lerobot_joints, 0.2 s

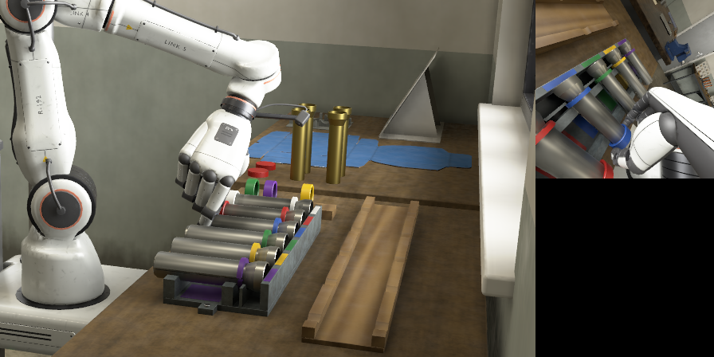R joints -22 -15 125 -58 116 68, 322 45 50, -30 17 -94, 1 -98 -18, 30, tips 20 30 177, 21 99 178, 9 64 89, -14 61 79, -31 59 72. Torso joints 342. Camera 750 -1450 495, -20 95 -23, 97 22 5
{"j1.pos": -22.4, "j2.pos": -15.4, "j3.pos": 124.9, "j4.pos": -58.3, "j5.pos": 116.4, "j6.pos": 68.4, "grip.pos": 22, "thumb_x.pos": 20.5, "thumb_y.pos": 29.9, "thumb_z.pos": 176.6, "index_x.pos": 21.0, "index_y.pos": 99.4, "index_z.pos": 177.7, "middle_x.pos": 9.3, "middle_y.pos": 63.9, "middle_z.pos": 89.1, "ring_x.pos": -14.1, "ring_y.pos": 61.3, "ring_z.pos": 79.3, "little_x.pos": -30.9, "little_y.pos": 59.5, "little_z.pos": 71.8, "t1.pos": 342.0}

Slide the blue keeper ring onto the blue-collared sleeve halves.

{"j1.pos": -24.4, "j2.pos": -14.2, "j3.pos": 124.5, "j4.pos": -60.5, "j5.pos": 118.1, "j6.pos": 69.9, "grip.pos": 11, "thumb_x.pos": 22.2, "thumb_y.pos": 42.6, "thumb_z.pos": 174.5, "index_x.pos": 22.5, "index_y.pos": 87.6, "index_z.pos": 175.2, "middle_x.pos": 9.3, "middle_y.pos": 63.6, "middle_z.pos": 89.0, "ring_x.pos": -14.6, "ring_y.pos": 61.0, "ring_z.pos": 79.3, "little_x.pos": -30.2, "little_y.pos": 59.1, "little_z.pos": 72.2, "t1.pos": 341.9}
